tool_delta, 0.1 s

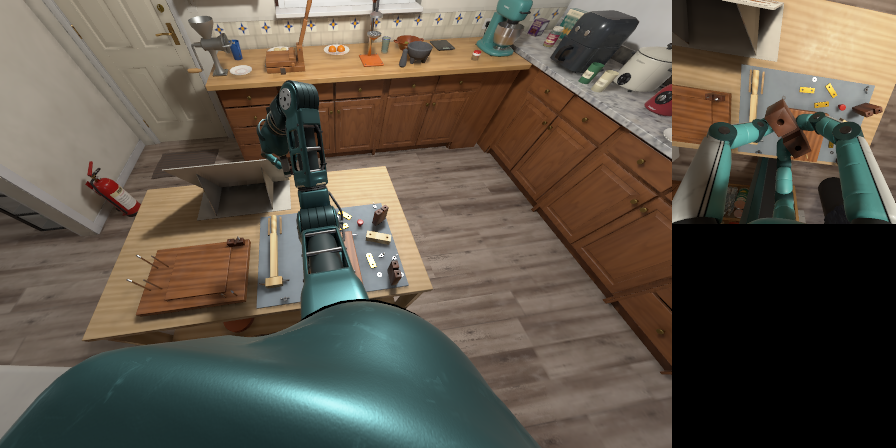R -151 463 518, -3 99 16, 97 7 -22, 25, tips 0 -19 151, 22 12 152, -16 9 150. Base. Head 20 56. Camera 829, 0 83 56, 100 0 0

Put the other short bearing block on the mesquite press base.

R454457504505504484485t500504499i488493495m505497498 B500500500
